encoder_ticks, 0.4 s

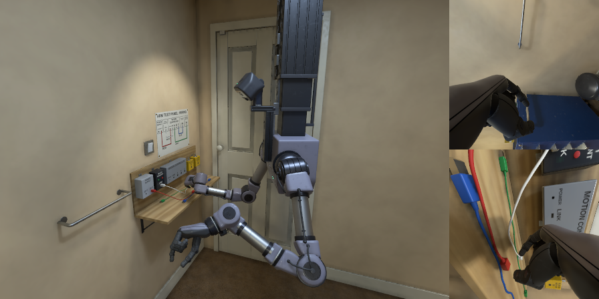R joints 17 7 85 -48 -67 9, 549 -472 869, -10 -74 -67, 95 -28 16, 16, tips 15 25 125, 22 68 125, 5 44 74, -11 40 66, -27 38 59. L joints -9 38 135 -7 -69 -4, 459 442 996, 38 65 -66, -92 32 -22, 16, tips 15 -25 124, 22 -68 126, 5 -43 74, -11 -40 66, -27 -38 59. Torso joints 566. Base. Camera 295 1108 1532, 1 -97 -24, -100 -1 0
2240,2130,3014,1506,1289,2149,16,15,25,125,22,68,125,5,44,74,-11,40,66,-27,38,59,1942,2480,3585,1973,1268,2002,16,15,-25,124,22,-68,126,5,-43,74,-11,-40,66,-27,-38,59,566,0,0,2048

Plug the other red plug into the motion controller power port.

2234,2133,3000,1503,1302,2165,16,15,25,125,22,68,125,5,44,74,-11,41,66,-27,38,60,1941,2480,3585,1973,1268,2003,16,15,-25,124,22,-68,126,5,-44,74,-11,-40,66,-27,-38,59,566,0,0,2048
